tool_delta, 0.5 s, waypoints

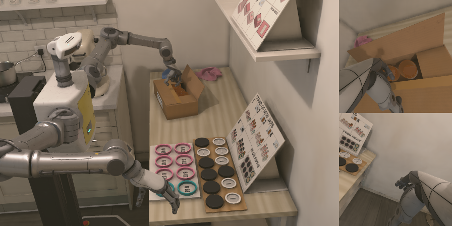R -87 848 876, 0 100 0, 98 0 -18, 104, tips 9 -10 133, 25 112 135, 6 113 135, -11 113 131. L -39 969 1992, -32 91 -26, -71 -41 -57, 30, tips 14 -18 122, 17 -83 124, 6 -47 81, -11 -43 71. Base. Camera 1101, -3 50 86, 100 5 0

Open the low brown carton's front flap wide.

R501500500500500500500t500500500i500500500m500500500r500500500 L496496533500500500499t500500500i500500500m500501499r500500500 B500500500
